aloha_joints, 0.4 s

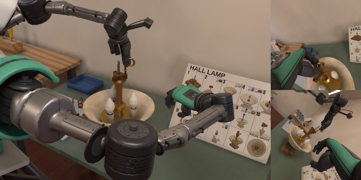R joints 82 83 -81 85 160 -69 -108, 490 -340 992, 34 47 -81, 0 87 50, 28, tips 15 25 124, 24 68 125, 6 69 125, -10 40 66, -21 39 60. L joints 121 -5 -97 76 77 -106 125, 513 -90 1075, 14 -4 -99, -66 -75 -6, 0, tips 16 -38 125, 24 -53 126, 7 -54 125, -10 -43 56, -22 -42 51. Torso joints 238. Base. Camera -200 -813 1504, 64 61 -47, 69 -72 1
[2.104, -0.088, -1.698, 1.321, 1.353, -1.848, 2.188, 0.00, 0.016, -0.038, 0.125, 0.024, -0.053, 0.126, 0.007, -0.054, 0.125, -0.010, -0.043, 0.056, -0.022, -0.042, 0.051, 1.434, 1.452, -1.421, 1.492, 2.785, -1.213, -1.892, 0.29, 0.015, 0.025, 0.124, 0.024, 0.068, 0.125, 0.006, 0.069, 0.125, -0.010, 0.040, 0.066, -0.021, 0.039, 0.060, 0.238, 0.000, 0.000, 0.000]

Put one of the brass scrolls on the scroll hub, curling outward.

[2.092, -0.086, -1.708, 1.334, 1.342, -1.841, 2.204, 0.00, 0.018, -0.049, 0.121, 0.022, -0.046, 0.124, 0.006, -0.050, 0.123, -0.010, -0.043, 0.056, -0.021, -0.042, 0.051, 1.434, 1.452, -1.421, 1.493, 2.785, -1.212, -1.892, 0.30, 0.015, 0.025, 0.124, 0.024, 0.067, 0.125, 0.006, 0.069, 0.125, -0.010, 0.040, 0.066, -0.021, 0.039, 0.060, 0.238, 0.000, 0.000, 0.000]
